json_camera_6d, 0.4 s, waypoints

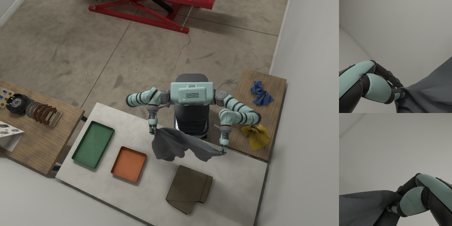R -81 107 1040, 5 86 51, -20 51 -84, 0, tips 12 34 105, 18 40 105, 3 40 105. L 285 218 1045, -1 91 42, 16 -41 90, 0, tips 14 -34 105, 17 -45 105, 3 -38 105. Base. Camera 1580, -10 -36 -93
{"right": {"position": [-0.081, 0.107, 1.040], "rotation": [0.979, 0.054, -0.197, -0.196, 0.509, -0.838], "gripper": 0.000, "thumb": [0.012, 0.034, 0.105], "index": [0.018, 0.040, 0.105], "middle": [0.003, 0.040, 0.105]}, "left": {"position": [0.285, 0.218, 1.045], "rotation": [-0.987, -0.078, 0.140, 0.160, -0.409, 0.898], "gripper": 0.000, "thumb": [0.014, -0.034, 0.105], "index": [0.017, -0.045, 0.105], "middle": [0.003, -0.038, 0.105]}, "base": [0.000, 0.000, 0.000]}

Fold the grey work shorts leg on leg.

{"right": {"position": [-0.081, 0.107, 1.040], "rotation": [0.979, 0.053, -0.197, -0.196, 0.509, -0.838], "gripper": 0.000, "thumb": [0.017, 0.069, 0.084], "index": [0.014, 0.017, 0.091], "middle": [0.004, 0.028, 0.098]}, "left": {"position": [0.285, 0.218, 1.045], "rotation": [-0.987, -0.078, 0.141, 0.160, -0.409, 0.898], "gripper": 0.000, "thumb": [0.018, -0.068, 0.084], "index": [0.016, -0.024, 0.094], "middle": [0.005, -0.027, 0.099]}, "base": [0.000, 0.000, 0.000]}
